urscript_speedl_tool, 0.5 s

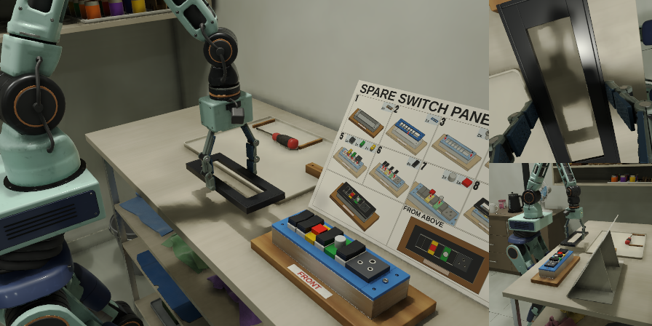R -54 457 887, 0 100 1, -83 1 -55, 95. Base. Camera 545, -2 44 90, 100 6 0

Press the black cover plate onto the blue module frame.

speedl(in_tool([0.227, -0.012, -0.059, 0.00, 0.00, 0.00]), a=5)
rq_move(94)
set_base([0.000, 0.000, 0.000])
